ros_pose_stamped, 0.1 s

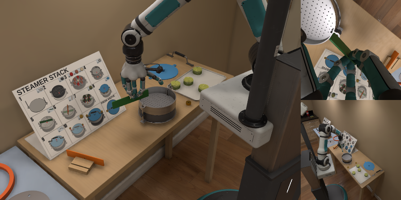R 365 374 1067, -1 1 -100, 9 100 1, 80, tips 0 -119 127, 7 -3 146, 8 9 149, -8 9 149, -7 -4 146. Base. Camera -522 874 1763, 68 -44 -58, -55 -83 -2
pose: {position: {x: 0.3652, y: 0.3739, z: 1.0672}, orientation: {x: -0.047, y: -0.999, z: -0.004, w: 0.004}}
gripper: {position: 0.0798}
thumb: {thumb_x: 0.0000, thumb_y: -0.1191, thumb_z: 0.1266}
index: {index_x: 0.0069, index_y: -0.0035, index_z: 0.1455}
middle: {middle_x: 0.0081, middle_y: 0.0095, middle_z: 0.1488}
ring: {ring_x: -0.0076, ring_y: 0.0094, ring_z: 0.1490}
little: {little_x: -0.0071, little_y: -0.0036, little_z: 0.1456}
base: {forward: 0.0000, left: 0.0000, turn_left: 0.000}

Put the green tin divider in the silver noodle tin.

pose: {position: {x: 0.3824, y: 0.3233, z: 1.0623}, orientation: {x: 0.022, y: -1.000, z: -0.001, w: 0.001}}
gripper: {position: 0.0653}
thumb: {thumb_x: 0.0000, thumb_y: -0.1190, thumb_z: 0.1267}
index: {index_x: -0.0050, index_y: 0.0002, index_z: 0.1375}
middle: {middle_x: 0.0041, middle_y: 0.0059, middle_z: 0.1465}
ring: {ring_x: -0.0024, ring_y: 0.0049, ring_z: 0.1458}
little: {little_x: 0.0044, little_y: -0.0002, little_z: 0.1380}
base: {forward: -0.0001, left: 0.0001, turn_left: 0.000}
